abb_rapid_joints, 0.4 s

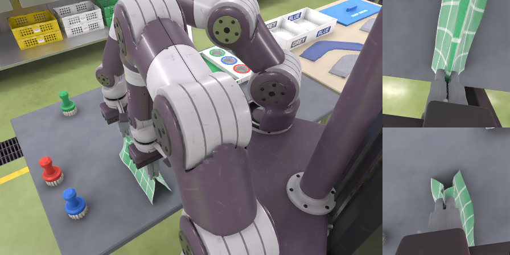R joints -3 42 23 88 1 27 37, 480 -168 107, 0 1 -100, -58 -82 0, 3. L joints -43 31 33 98 0 17 8, 322 -57 106, 0 0 -100, -57 -82 0, 7. Torso joints 780. Base. Camera 49 357 758, 25 -67 -70, -93 -36 1
T_ROB_R: MoveAbsJ [-2.7,42.2,23.0,87.7,0.8,27.3,37.1], vmax, fine, tool0;
T_ROB_R: g_MoveTo 2.6;
T_ROB_L: MoveAbsJ [-43.2,31.2,32.8,98.3,0.0,17.3,8.2], vmax, fine, tool0;
T_ROB_L: g_MoveTo 6.6;
Set_torso [780.0];
Set_base [0.0,0.0,0.0];

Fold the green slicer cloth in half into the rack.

T_ROB_R: MoveAbsJ [-2.8,36.7,21.0,89.8,0.6,32.8,37.4], vmax, fine, tool0;
T_ROB_R: g_MoveTo 3.7;
T_ROB_L: MoveAbsJ [-43.1,25.4,30.0,100.9,0.0,23.6,8.1], vmax, fine, tool0;
T_ROB_L: g_MoveTo 5.2;
Set_base [0.1,-0.1,0.0];
